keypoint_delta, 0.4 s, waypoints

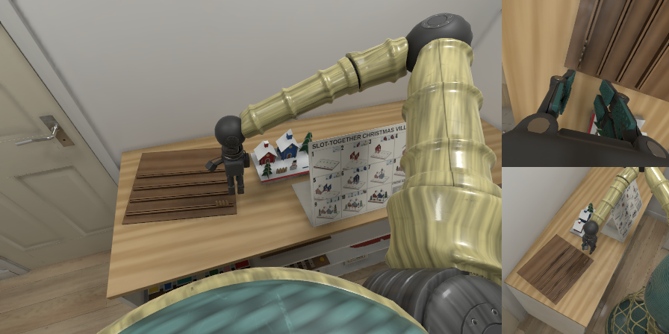R -54 637 486, 0 100 0, -15 0 99, 45. Base. Head -24 49. Camera 741, 0 75 66, 100 0 0

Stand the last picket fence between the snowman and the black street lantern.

R461520473495500500500499501 B500500500
